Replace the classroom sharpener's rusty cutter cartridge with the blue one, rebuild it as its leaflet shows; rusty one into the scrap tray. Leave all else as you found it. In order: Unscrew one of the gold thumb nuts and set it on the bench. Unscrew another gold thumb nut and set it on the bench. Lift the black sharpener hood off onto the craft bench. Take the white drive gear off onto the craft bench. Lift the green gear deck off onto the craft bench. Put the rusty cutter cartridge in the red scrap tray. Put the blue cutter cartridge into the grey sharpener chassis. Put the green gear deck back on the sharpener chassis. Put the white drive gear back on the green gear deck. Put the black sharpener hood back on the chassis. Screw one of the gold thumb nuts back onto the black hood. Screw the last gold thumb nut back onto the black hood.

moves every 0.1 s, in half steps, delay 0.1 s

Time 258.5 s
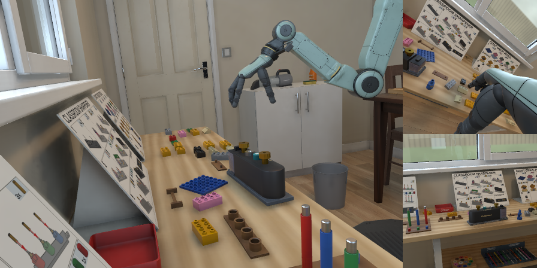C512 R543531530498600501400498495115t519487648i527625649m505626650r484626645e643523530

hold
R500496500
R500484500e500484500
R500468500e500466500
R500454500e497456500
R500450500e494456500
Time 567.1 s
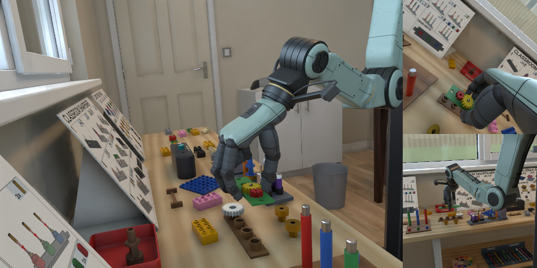C512 R517552387495600499403494475036t520529648i531584649m508584650r486551568e612519450

R506484544500494500500
R506486547
R508486545500496500500
R509488547501494499500
R509492550
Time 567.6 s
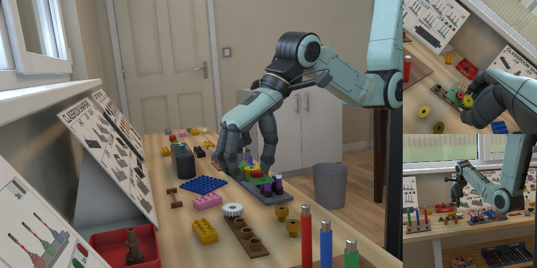C512 R519548399495600499405494470036t520529648i531584649m508584650r486551568e617521457

R510500554
R509500555
R512500555
R512498555
R512500555
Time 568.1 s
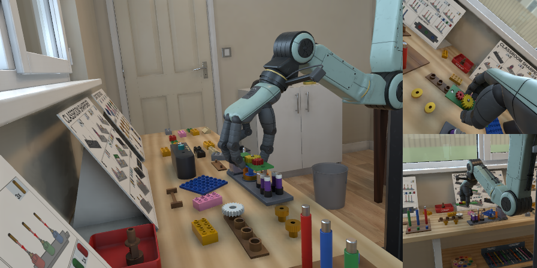C512 R522547414495600499405495468036t520529648i531584649m508584650r486551568e623523463

R510500557
R510500557
R510498554
R510500554
R512500555
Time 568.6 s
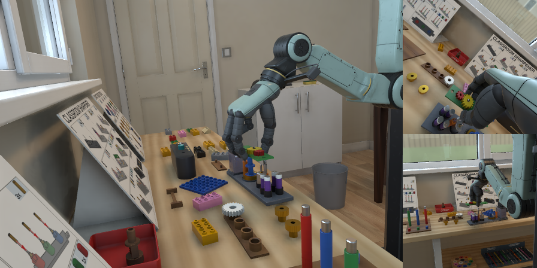C512 R526547429495600499405495468036t520529648i531584649m508584650r486551568e631523467

R512500555
R509502547
R508506537
R502508520
R501512507
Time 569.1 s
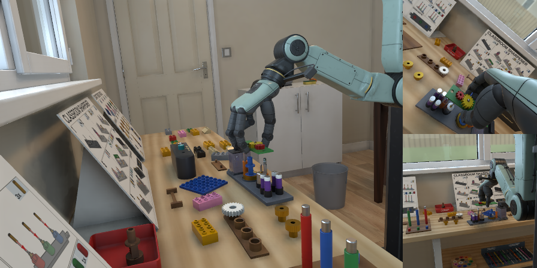C512 R529548443495600499405495468036t520529648i531584649m508584650r486551568e636523468

R500512500
R501508499
hold
hold
hold
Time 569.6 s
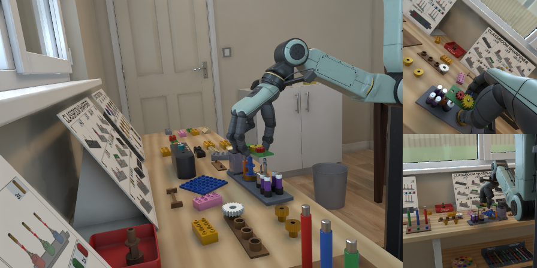C512 R529550443495600499405495468036t520529648i531584649m508584650r486551568e638523468

R499500501
R499502501
R499504501501498501500
R500504500
R500504500
hold
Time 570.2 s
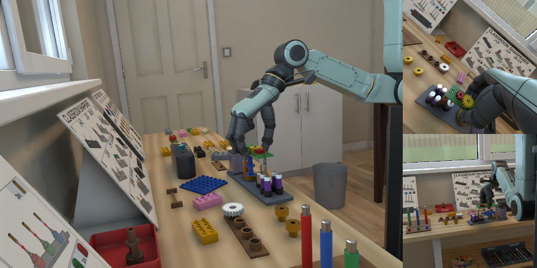C512 R529551444495600500406495467036t520529648i531584649m508584650r486551568e638523468

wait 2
R500502500
hold
R500502500
R500502500
R500504500
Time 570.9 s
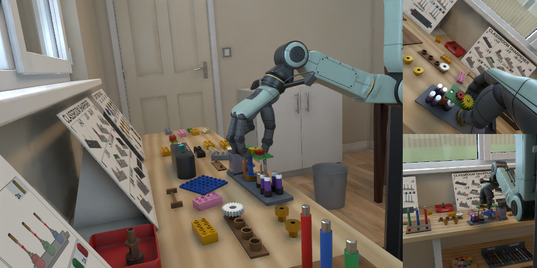C512 R529552444495600500406495467036t520529648i531584649m508584650r486551568e638523468

R500504500
R500504500
hold
R499502499
R500504500
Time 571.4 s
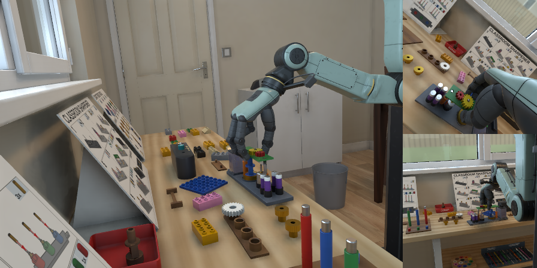C512 R529553444495600500406495467036t520529648i531584649m508584650r486551568e638523468

R500502500
hold
hold
R500504500
R500508500
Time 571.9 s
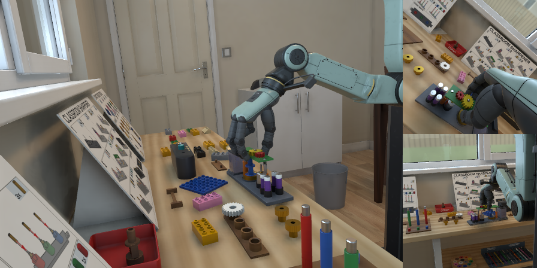C512 R528553444495600500406495467036t520529648i531584649m508584650r486551568e639523468

R500510500
R500508500
R500508500
R500508500
R500506500
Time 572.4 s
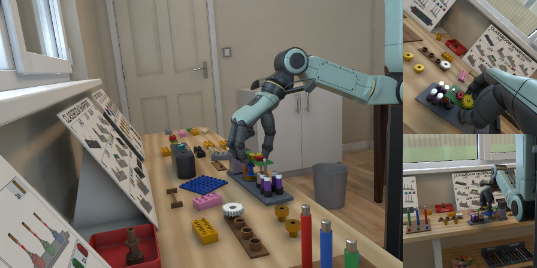C512 R528556444495600500406495467036t520529648i531584649m508584650r486551568e639523468

R501504499
R501504499
R500504500
R500504500
R500504500
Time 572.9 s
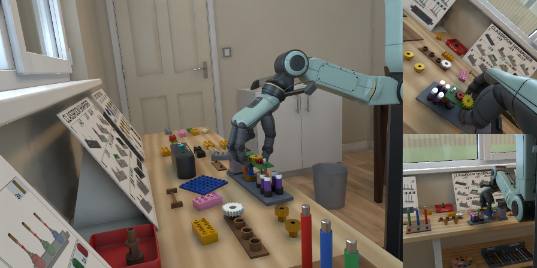C512 R528557444495600500406495467036t520529648i531584649m508584650r486551568e640523468

R500504500
hold
R500502500
R500504500
R500504500
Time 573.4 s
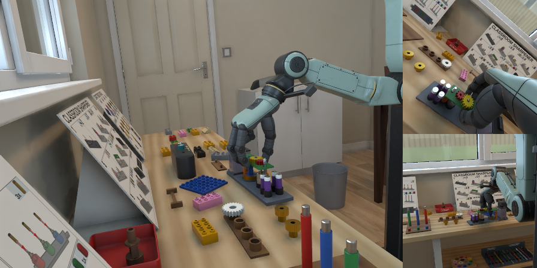C512 R528558444495600500406495467036t520529648i531584649m508584650r486551568e640523468

R500504500
hold
R500502500
R500504500
hold
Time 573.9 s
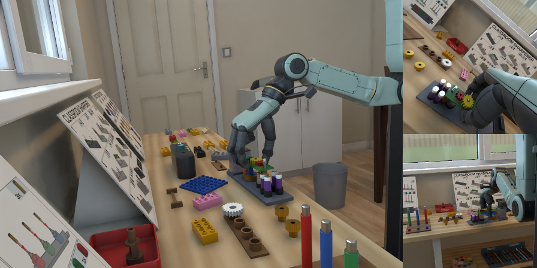C512 R528559444495600500406495467036t520529648i531584649m508584650r486551568e640523468

R500504500
hold
R500502500
hold
hold
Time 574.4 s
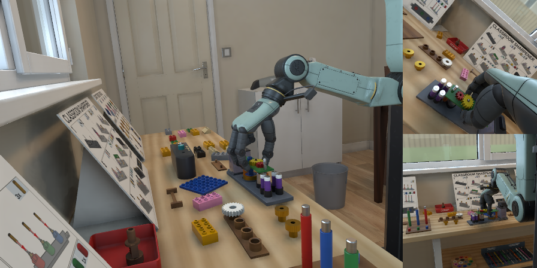C512 R528560444495600500406495467036t520529648i531584649m508584650r486551568e640523468

hold
R500502500
R501504501
R501504501
R500504500
R500504500
R500504500
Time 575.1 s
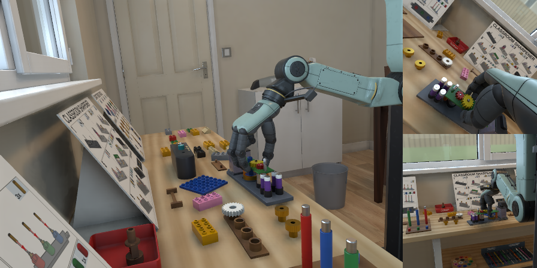C512 R529561444495600500406495467036t520529648i531584649m508584650r486551568e641523468

R500504500
R500504500
R500504500t501507499i499498501r500501500
hold
hold
hold
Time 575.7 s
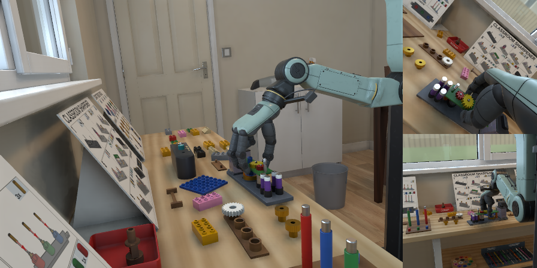C512 R529561444495600500406495467036t520529648i530584650m508584650r486552568e641523468

Rt501505499
Rt500502500i500499500m500499500
Rt500499500i500501500m500501500
hold
Rt500499500i500501500m500501500
Rt500499500i500502500m500501500
Rt500497500i500504500m500503500
Rt500494500i500507500m500506500r500499503
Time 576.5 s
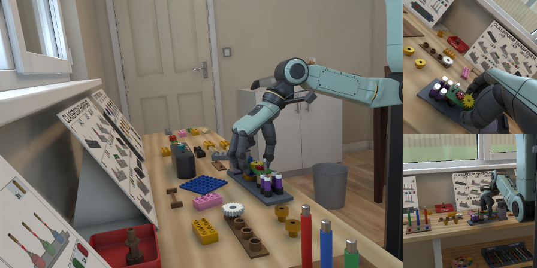C512 R529562444495600500406495467040t520527649i530586650m508585650r486552568e641523468

Rt500492500i500508500m500508500r500499506
Rm500506500r500499506
Rt500496500i500502499r500499506
Rr500498505
Rr500498504
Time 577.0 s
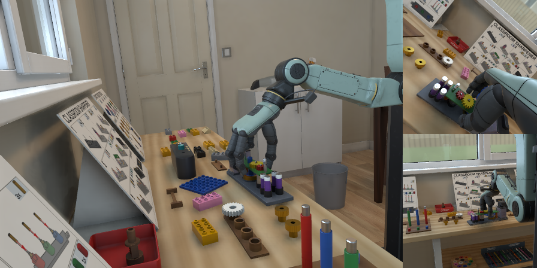C512 R529562444495600500406495467057t520519649i530595650m508594650r486550575e641523468

Rr500499503
hold
hold
R500494500
R500488500
R500482500
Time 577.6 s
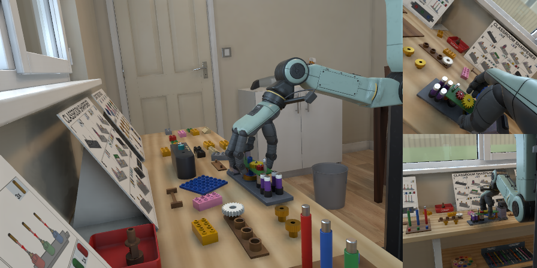C512 R529561444495600500406495467058t520518649i530595650m508594650r486548580e641523468

R500478500
R500476500
R500476500
R496472504501500499500
R490468510
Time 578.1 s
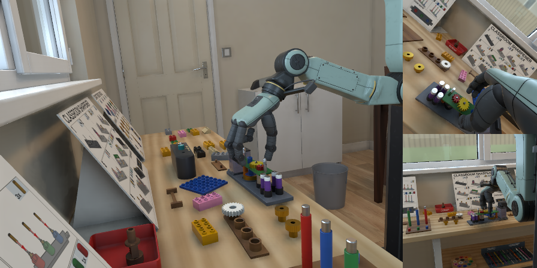C512 R529555444494600500406495467058t520518649i530595650m508594650r486548580e640523468

R487466512500500497500
R488466514499502496500
R488472511
R491480508500500497500
R496490504
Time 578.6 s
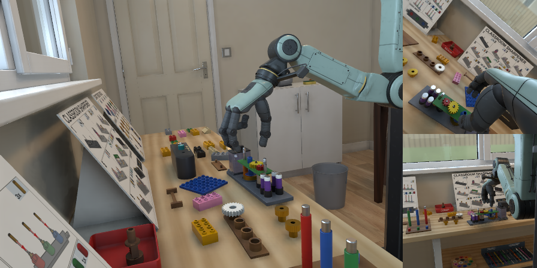C512 R526547447497600500405497468058t520518649i530595650m508594650r486548580e633523467

hold
hold
hold
R496500484t500501500i500499500
R489502466
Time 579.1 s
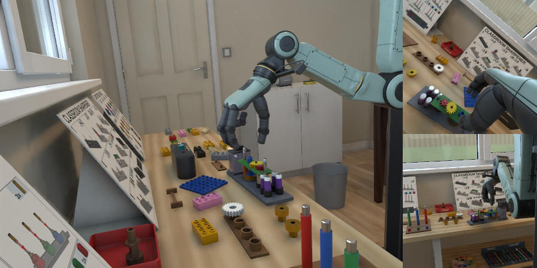C512 R525546447498600500405498468058t520518649i530595650m508594650r486548580e631523467

R483502447500496503500
R477502436
R476504429499496501500
R474504427499494501500
R474502427499494501500
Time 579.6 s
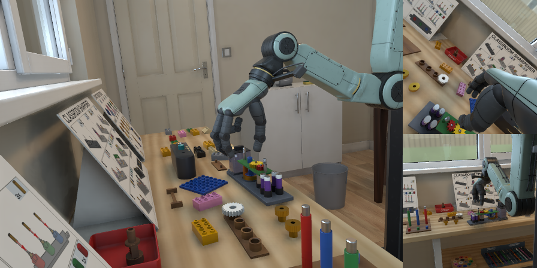C512 R519546431497600500406497465057t520518649i530594650m508594650r486548580e625523465

R476504429499496501500
R479508432497496503500
R479512437497496503500
R483522445
R487532452
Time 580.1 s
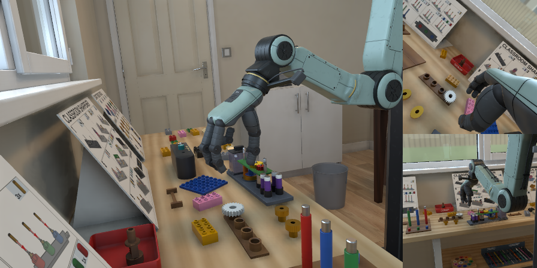C512 R513549412495600499408495461057t520518649i530594650m508594650r486548580e616521460

R490536455
R489534457
R492534469
R493534481
R497534494
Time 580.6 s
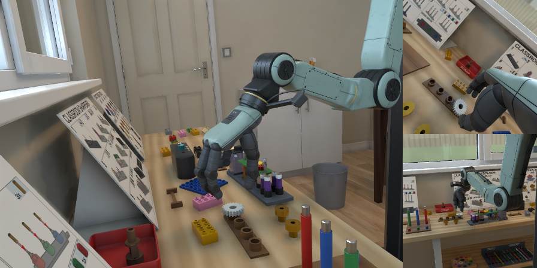C512 R510559401496600499408495461056t520518649i530594650m508594650r486548580e612520456

R500532500
R501528501
R500524500
R500520500
R500516500
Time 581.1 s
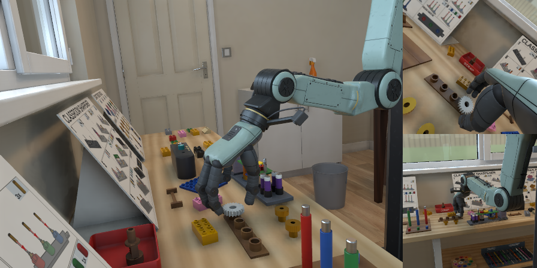C512 R509567401495600499408495461056t520518649i530594650m508594650r486548580e613521457

R500512500
R500506500
R500502500
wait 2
R501502501t500503500i501497500m500497500
R503502500t500507500i501494500m500493500
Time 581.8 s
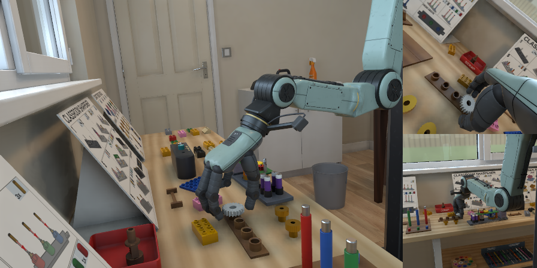C512 R509569401495600498408495461056t520518649i530594650m508594650r486548580e613521457

R501502499t500510500i500491500m500490500
Rt500505500i500496500m500495500
Rt500498500i500496500m500499500
Rt500502499i499500500m500499499
Rt500507499i499499500m500497499r500500497
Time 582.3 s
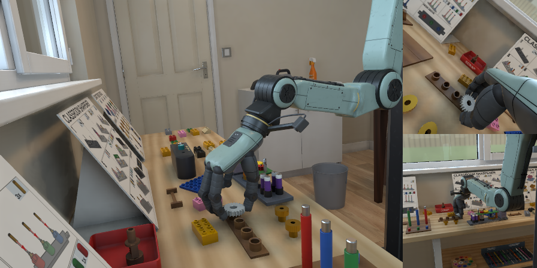C512 R510569401495600498408495461043t520524649i531586650m508587650r486548580e614521457

Rr500500496
Ri500498500m500497500
Ri500497499m500496499r500500497
Rr500500497
Ri500497500r500500497
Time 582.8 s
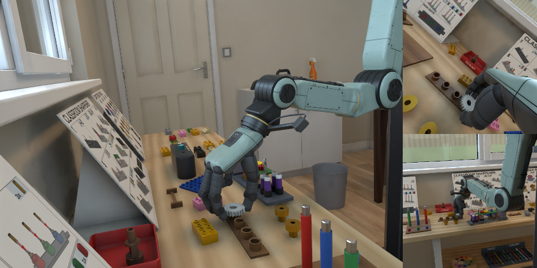C512 R510569401495600498408495461041t520526648i530586650m508586650r486548575e614521457

Rr500501497
hold
Rr500501498
hold
Rr500501498
hold
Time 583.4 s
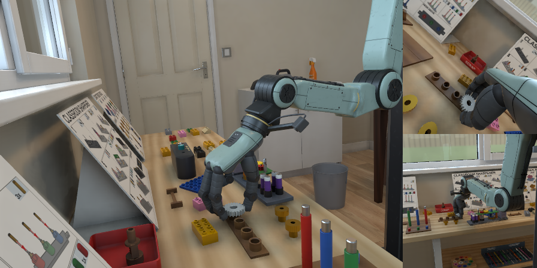C512 R510569401495600498408495461041t520526649i531586650m508586650r486550570e614521457

hold
R500496500
R500492500
R500490500
R500490500
R500490500
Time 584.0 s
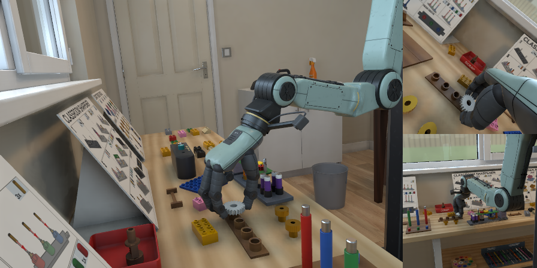C512 R510568401495600499408495461041t520526649i531586650m508586650r486550569e613521457

R500492500
hold
R500498500
hold
hold
R500492506
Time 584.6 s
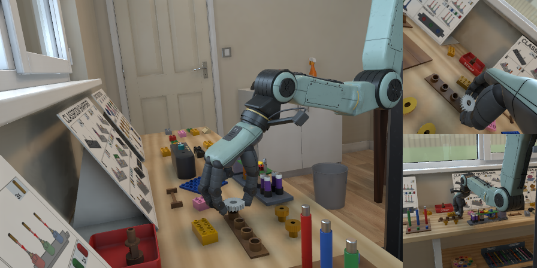C512 R510566401495600498408495461041t520526649i531586650m508586650r486550569e613521457

R501484510
R501476513
R503470517
R501466518
R502466520
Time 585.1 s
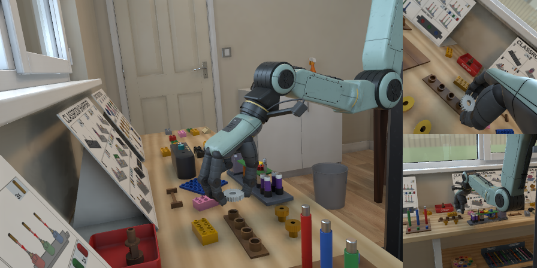C512 R510561404495600498408495461041t520526649i531586650m508586650r486550569e614521458

R506472533
R512478547501502499500
R516480557501504499500
R517482561500504500500
R519484563500504500500
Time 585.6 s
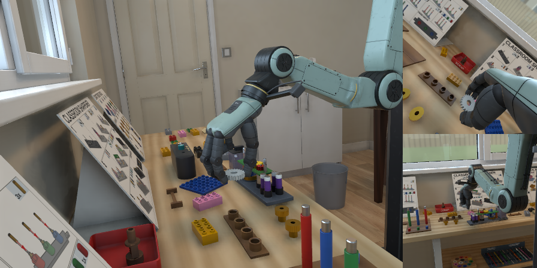C512 R513554414495600499407495463041t520526649i531586650m508586650r486550569e617522461

R520484564501504499500
R520484564501504499500
R519484563501504499500
R517482561501504499500
R519484560500504500500
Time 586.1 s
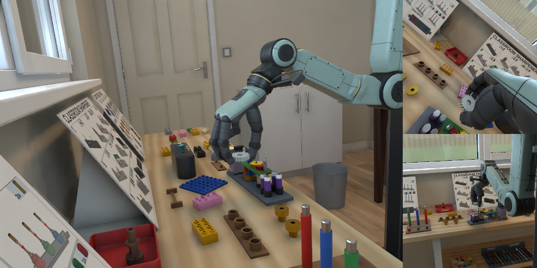C512 R518549432495600499406495466041t520526649i531586650m508586650r486550569e625523465

R520492553
R519502546
R518506541
R519506540
R516508534
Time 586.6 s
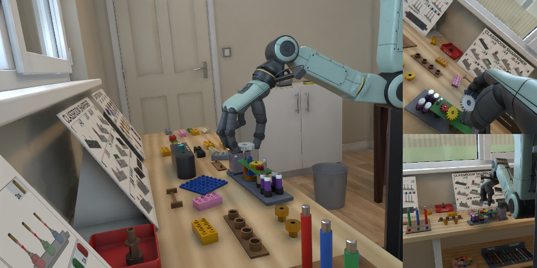C512 R524548446495600498405494468041t520526649i531586650m508586650r486550569e632523467

R512512524
R507516513
R501518501
R500518500503502500500
R500518500
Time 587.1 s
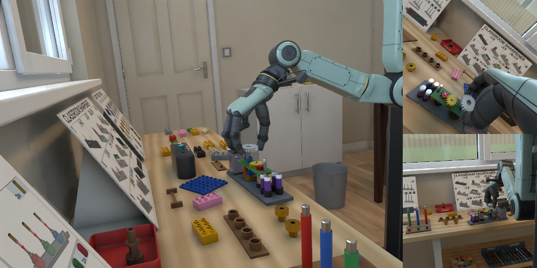C512 R527551451495600499405495468041t520526649i531586650m508586650r486550569e636523468

R500514500500500500500
R500510500
R500506500
hold
hold
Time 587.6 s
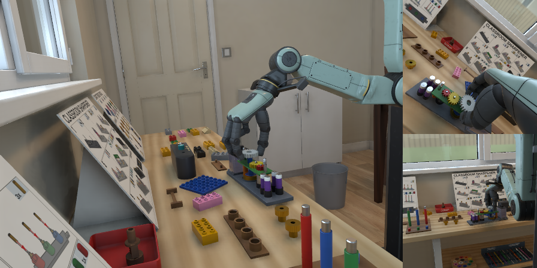C512 R526555451495600499405495468041t520526649i531586650m508586650r486550569e638523468

hold
R500502500500498500500
R500504500
R500504500500498500500i500497499m499497500
R500504500
R500504500
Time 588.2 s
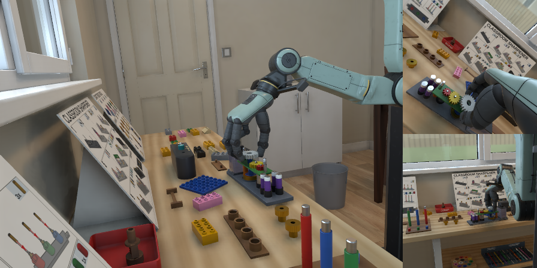C512 R526555451495600499406495467041t520526649i531586650m508586650r486550569e638523468

hold
R499502499
R499502499
R500502500
R500502500
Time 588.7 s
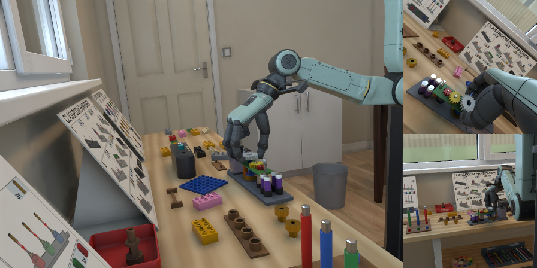C512 R526556451495600499406495467041t520526649i531586650m508586650r486550569e638523468

R500502500
R500502500
R500502500
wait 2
R500502500
hold
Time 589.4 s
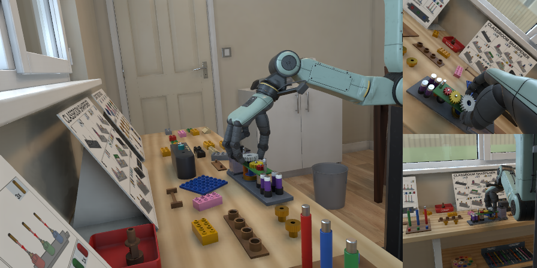C512 R526557451495600499406495467041t520526649i531586650m508586650r486550569e638523468

R500504500
hold
R500502500
R500502500
R500504500
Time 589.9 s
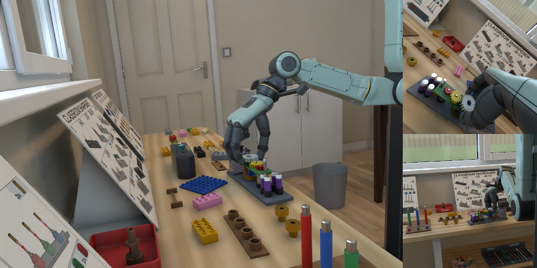C512 R526558451495600499406495467041t520526649i531586650m508586650r486550569e638523468

R500504500
R500504500
hold
hold
R500500500
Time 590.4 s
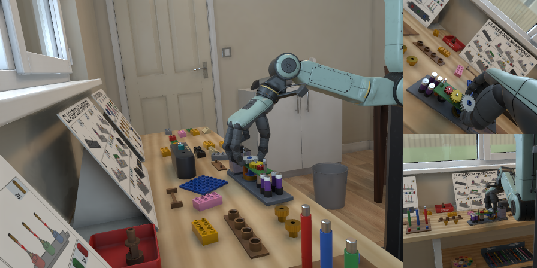C512 R526559451495600499406495467041t520526649i531586650m508586650r486550569e638523468

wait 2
R500500500
R500502500
R500504500
R500504500
R500504500
hold
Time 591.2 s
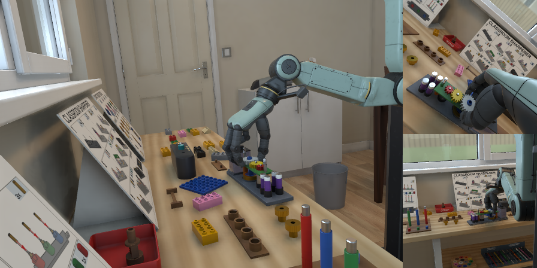C512 R526560451495600499406495467041t520526649i531586650m508586650r486550569e639523468

hold
Rt500504500i499498500m501498500
Rt500501500i500499500m500499500
Rt500500499i500501500m499500500
R501502499t500499500m499501500
Ri500501500
R500500500t500499500i500502500m500502500r500500501
Rt500497500i500504500m500504500
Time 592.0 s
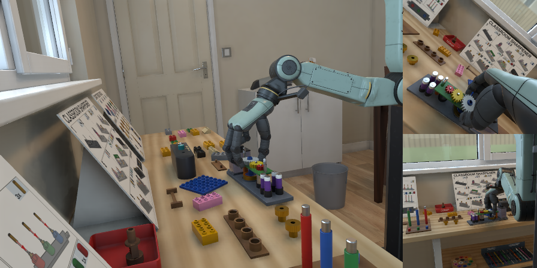C512 R527560451495600499406495467044t519524649i531587650m507587650r486550569e639523468

Rt500493500i500507500m501508500r500499505
Rr500499506
Rt500497500r500499506
Rt500499500m500501499r500499505
hold
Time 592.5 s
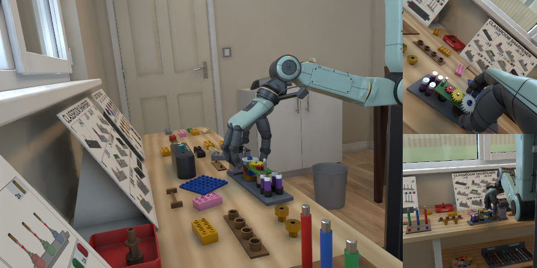C512 R526560451495600499406495467058t519518649i531594650m508595650r486549576e639523468

Rr500500502
Rr500500501
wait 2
R500496500
R500492500
R500486500
R500480500
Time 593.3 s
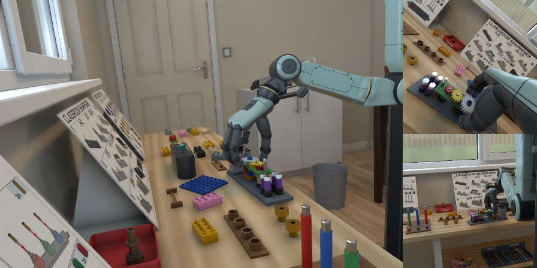C512 R526559451495600499406495467058t519517649i531594650m508595650r486548579e639523468

R500472500
R499466501500500497500
R497458500500502497500
R499456499501502496500
R500462500
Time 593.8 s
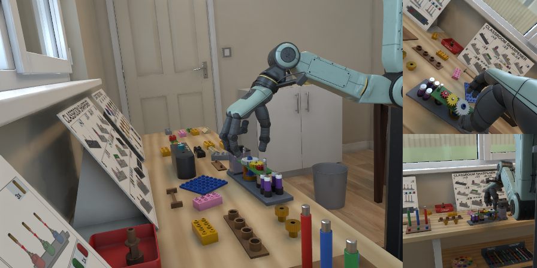C512 R526551451496600499406496467058t519517649i531594650m508595650r486548579e635523468

R500474500
R500488500
hold
hold
hold
